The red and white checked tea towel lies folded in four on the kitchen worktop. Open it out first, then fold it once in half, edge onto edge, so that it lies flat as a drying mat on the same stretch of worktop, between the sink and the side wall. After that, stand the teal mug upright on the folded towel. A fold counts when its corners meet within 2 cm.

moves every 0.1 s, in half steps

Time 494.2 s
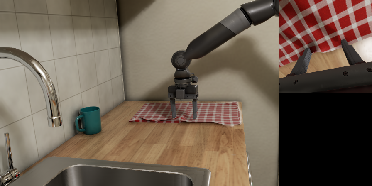C512 R540588525500600500590500456075e627485502

R496522489
R497520491500500500512
R499514496
hold
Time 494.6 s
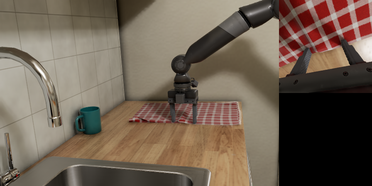C512 R540591523500600500590500456081e625486501

hold
hold
hold
hold
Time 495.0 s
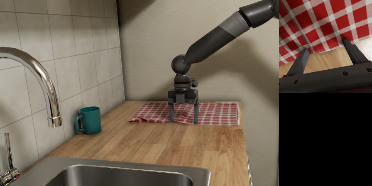C512 R540591523500600500590500456087e625486501

R498476500
R492452499502498500500
R484446501507488505500
R475458502513476508503
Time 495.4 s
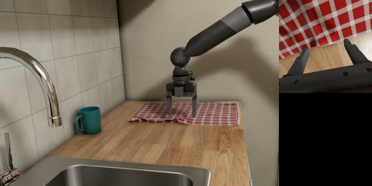C512 R538584523498600502591502460087e628485500

R465470502515470510500
R459478501516468513500
R457482503518468513500
R457480501518468513500
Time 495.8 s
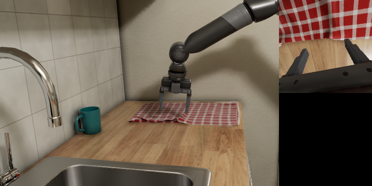C512 R529578524487598513598515485090e628484499

R457480501518468513500
R457480501518468513503
R458480499518466513500
R458482499518466513500
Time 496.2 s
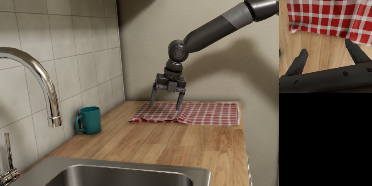C512 R520574524474594521596524512093e628484497

R458480499516468513500
R457480501516468513500
R457478501518468513500
R458480499518468513504
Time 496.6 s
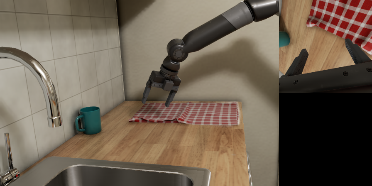C512 R511570524460588525588530537093e628485497

R456480497518468513500
R458480499518468513505
R456482497516466513500
R456486499516466513500
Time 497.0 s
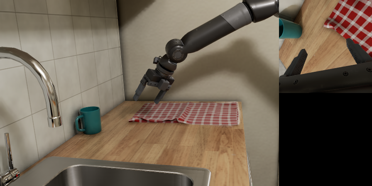C512 R501566523446581524573531561098e627485498

R454492499518468513500
R452498496518468513500
R450502496516468513500
R450502498516468515500
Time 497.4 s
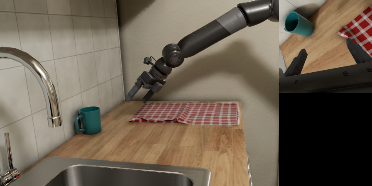C512 R491566523434572519554528580098e623488501

R450502494518468515500
R450502494518468513500
R450504496518466513500
R450504496516466513500
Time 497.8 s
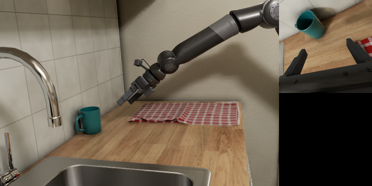C512 R480567522423563511530520593098e619493508

R452502496516468513500
R452502494516468513500
R452504494518466513500
R452504494516468513500
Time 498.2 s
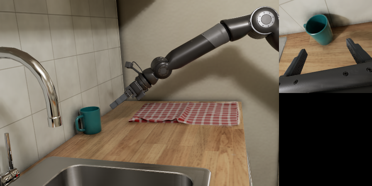C512 R471568520418557501508511599098e614500520

R452502494516468515500
R456502497516470513500
R472502499511480508500
R490500498
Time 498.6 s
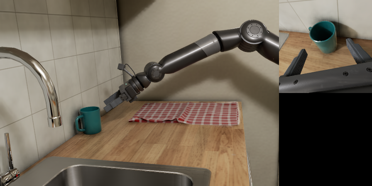C512 R463569519414551490488500599098e609512533

hold
hold
hold
hold
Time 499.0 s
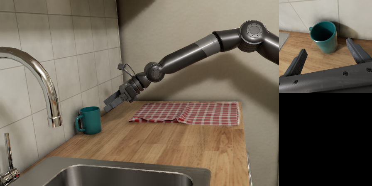C512 R462568519414550489487500599098e609512534

hold
hold
R482512497
R466522497
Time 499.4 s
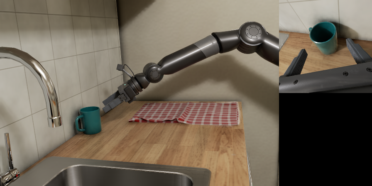C512 R461569519414550489487500599098e608514533

R456528495
R456522495
R456526495
R456524495
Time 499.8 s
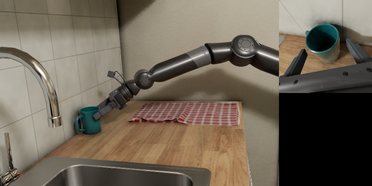C512 R451575517414551489487500599098e600525531

R456524495
R460524496
R476516498
hold
